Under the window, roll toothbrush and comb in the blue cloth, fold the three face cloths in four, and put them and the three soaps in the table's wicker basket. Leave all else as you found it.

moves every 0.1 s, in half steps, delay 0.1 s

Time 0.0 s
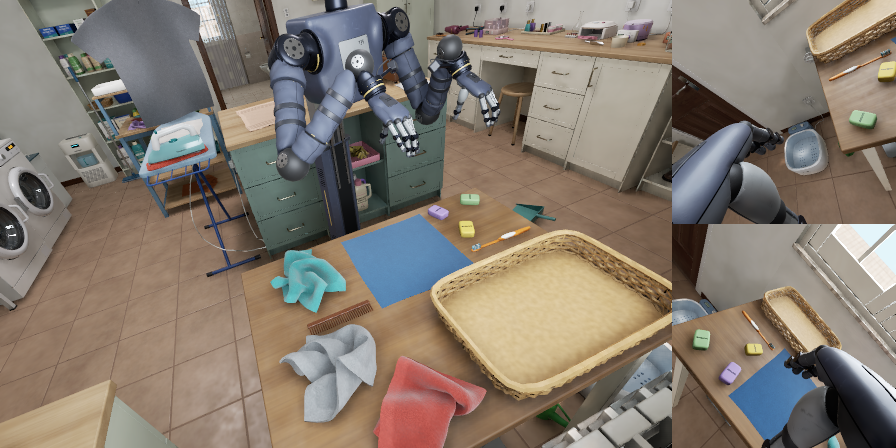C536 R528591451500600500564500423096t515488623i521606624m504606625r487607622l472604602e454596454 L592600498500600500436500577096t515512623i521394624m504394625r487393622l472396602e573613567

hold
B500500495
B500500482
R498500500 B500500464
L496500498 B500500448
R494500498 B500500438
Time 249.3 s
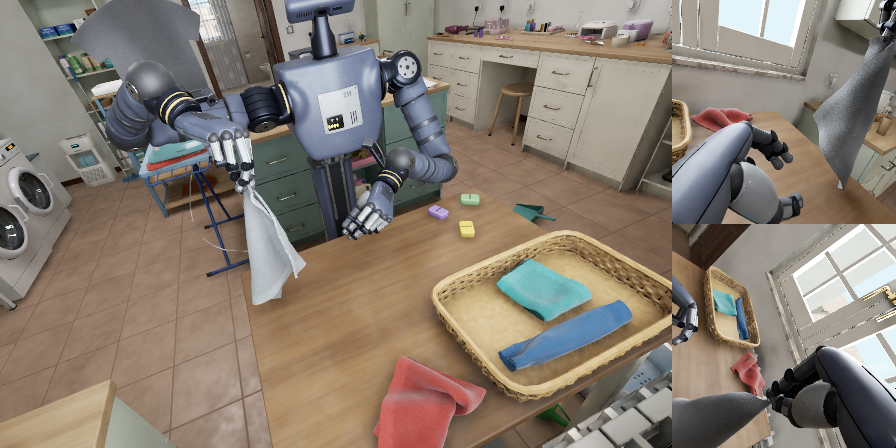C536 R451562368513592464594477473000t516545624i528551626m506544623r490543556l478542551e364552436 L489614396419555477484518597036t515479624i524428625m506428625r490460566l479461560e568633486

R498500502494484504500 L494506496513498517500
R498500502494484504500 L496506496513498517500e504496496
R498500502492484503500 L496508496515498515500e519490491
R500500502492484503500 L498506496513498515500e510492493
R500500502494484504500 L498502498507500510500
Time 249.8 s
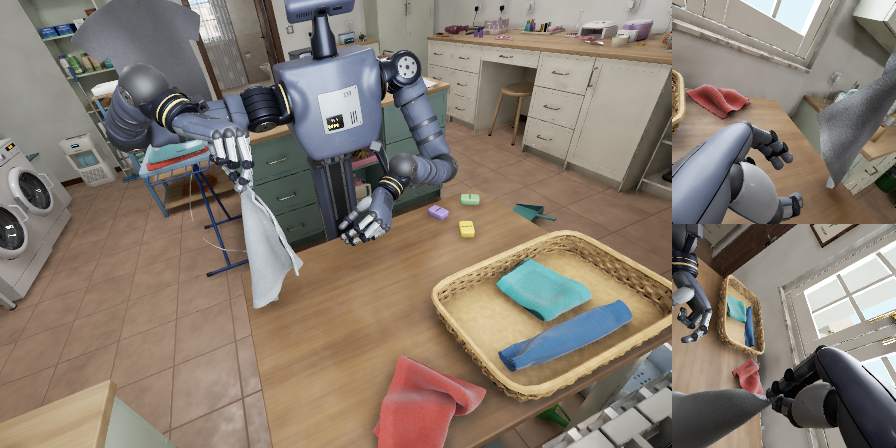C536 R450562368515590459597479489000t516545624i528551626m506544623r490543556l478542551e364552436 L488616395412545482481502598036t515479624i524428625m506428625r490460566l479461560e569633485

R498500502494484504500
R496500504490478503500 L500500500
R498500504488472505500
R498500502488470505500
R498500502488472505500
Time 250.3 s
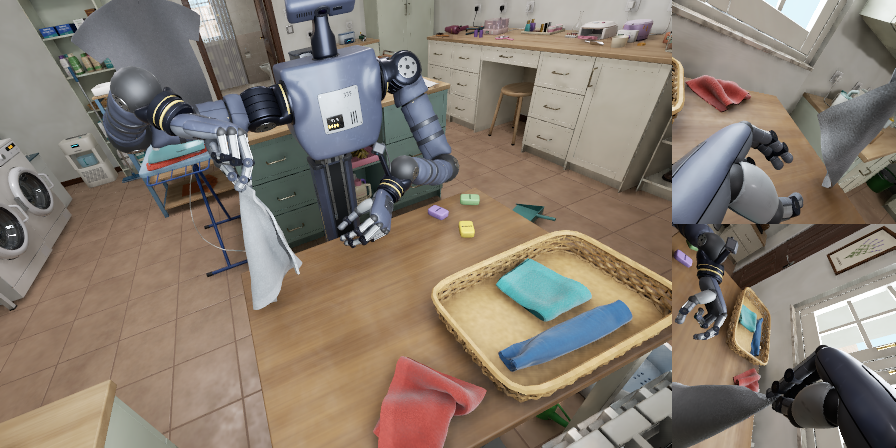C536 R450562368521587455598483511000t516545624i528551626m506544623r490543556l478542551e365552435 L487616395411542483481500598036t515479624i524428625m506428625r490460566l479461560e569633485

R496500504488472505500
R496500504488474505500
R498500502488476505500
R498500502490476505500e504488496
R498500502490478505500 L500500500
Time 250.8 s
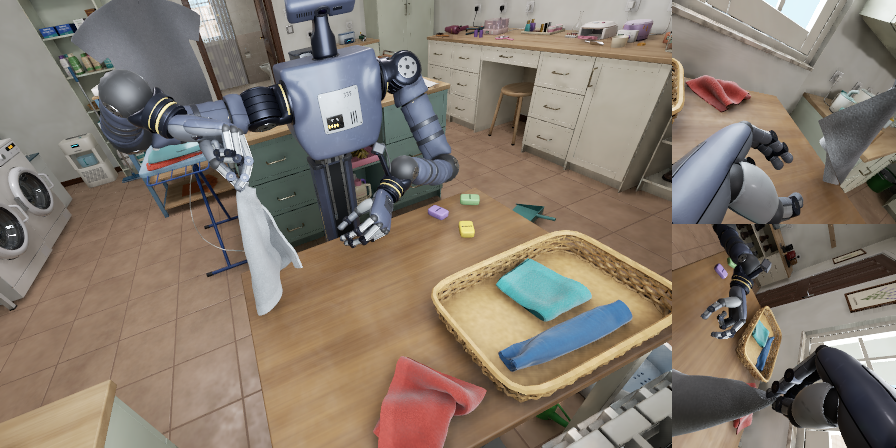C536 R449562369528583451593490536000t516545624i528551626m506544623r490543556l478542551e365551434 L487616395411542483481500598036t515479624i524428625m506428625r490460566l479461560e569633485

R498498502490480505500
R498500502492482503500
R498500500494484504500
R498500500496486504500
R500500502496488504500
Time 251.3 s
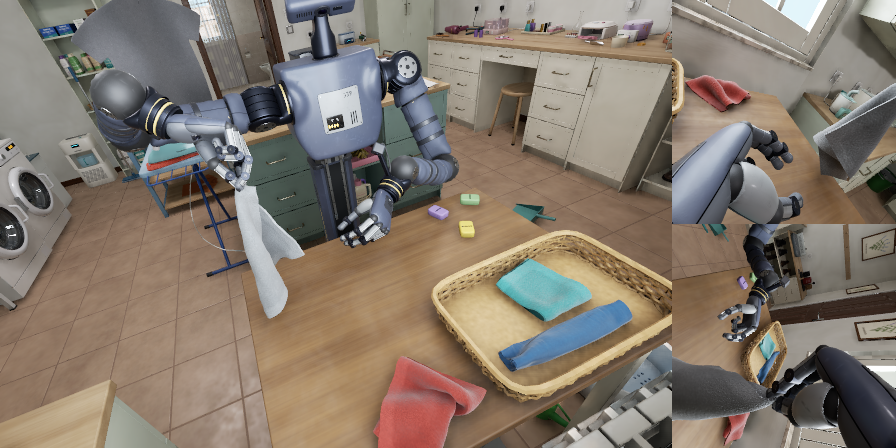C536 R448562369534580450585497552000t516545624i528551626m506544623r490543556l478542551e367550433 L487616395411542483481500598036t515479624i524428625m506428625r490460566l479461560e569633485

R500500502496492502500
R500498502496494502500
hold
R500500500498496500500
hold
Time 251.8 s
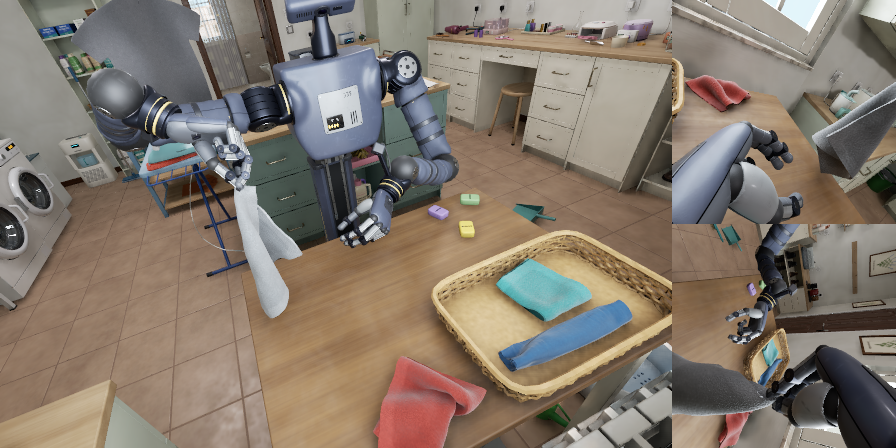C536 R448561369536579450582500558000t516545624i528551626m506544623r490543556l478542551e367550432 L487616395411542483481500598036t515479624i524428625m506428625r490460566l479461560e569633485

hold
hold
hold
hold
hold
